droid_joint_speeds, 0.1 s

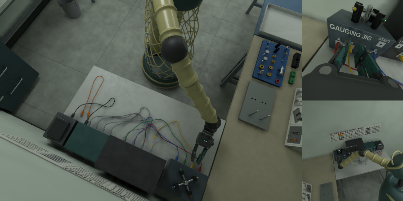R joints 90 13 34 60 42 66 132, 1050 -312 81, 66 -66 -35, -71 -71 0, 23. Torso joints 826. Base. Camera 983 -580 1175, -30 13 -95, 34 94 2

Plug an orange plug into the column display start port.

[0.22, 0.08, -0.10, 0.40, -0.02, 0.08, 0.14, 0.80, -0.011, 0.000, 0.000, 0.00]
